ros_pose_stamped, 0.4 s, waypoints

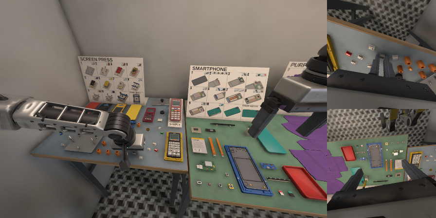R 289 -277 250, 0 0 -100, 0 100 0, 110. L 396 114 18, 24 -2 -97, 6 100 0, 12. Base. Camera 127 -3 442, 80 -3 -60, -3 -100 0
right_pose: {position: {x: 0.2890, y: -0.2771, z: 0.2498}, orientation: {x: 0.000, y: -1.000, z: 0.000, w: 0.000}}
right_gripper: {position: 0.1100}
left_pose: {position: {x: 0.3961, y: 0.1144, z: 0.0182}, orientation: {x: 0.031, y: 0.992, z: -0.004, w: 0.123}}
left_gripper: {position: 0.0122}
base: {forward: 0.0000, left: 0.0000, turn_left: 0.000}

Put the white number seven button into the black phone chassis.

right_pose: {position: {x: 0.2890, y: -0.2769, z: 0.2500}, orientation: {x: 0.000, y: -1.000, z: 0.000, w: 0.000}}
left_pose: {position: {x: 0.3958, y: 0.1008, z: 0.0393}, orientation: {x: 0.035, y: 0.993, z: -0.009, w: 0.114}}
left_gripper: {position: 0.0067}
